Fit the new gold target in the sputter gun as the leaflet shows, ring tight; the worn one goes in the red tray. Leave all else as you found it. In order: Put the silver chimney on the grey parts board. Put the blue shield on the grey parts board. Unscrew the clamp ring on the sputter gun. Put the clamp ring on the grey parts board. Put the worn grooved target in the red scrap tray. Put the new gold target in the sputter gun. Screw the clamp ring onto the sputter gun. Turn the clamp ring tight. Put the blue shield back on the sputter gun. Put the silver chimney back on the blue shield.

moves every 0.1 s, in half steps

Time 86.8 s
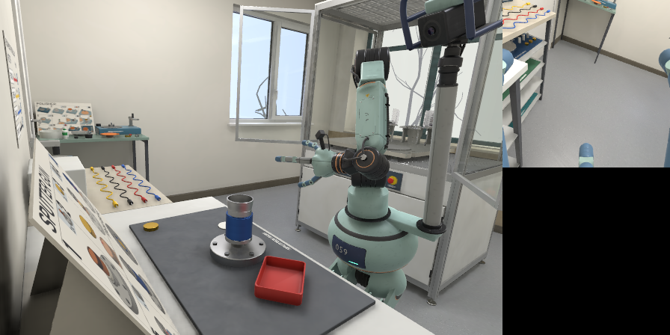C513 R539548483433518572574523563142t500418647i571541647m429541647e593469490

Rt500501500i499500500m501500500
R501496496496498499500t500512500i490494500m510494500
R503490487489496496500
R506482478482494491500t500510499i491495499m509495499
R508476468475490489500t500507499i491495499m509495499
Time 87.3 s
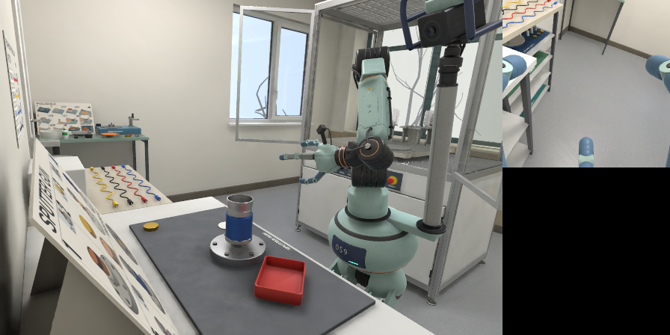C513 R540545479432528567573526563122t500431647i560534647m440534647e595467496

R509472463471488490500t500506500i490495500m510495500
R510470461469488488500t500505500i490494500m510494500
R510470461469488486500t500506500i495497500m505497500
R508470462469486486500t500507500i497498500m503498500
R508470462469486488500t500499500i496498500m504498500
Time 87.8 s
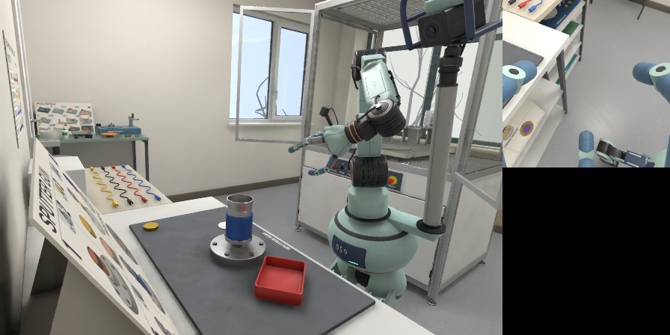C513 R543538468430553547569536563100t500441646i549529647m451529647e600465513

R508470462467488488500t500507501i484491499m516491499
R508470460467488486500t500503500i500499500m500499500
R510472461469486486500t500508500i495497500m505497500
R510472461469486486500t500500499i508504500m492504500
R508472462467488486500t500499500i505503500m495503500
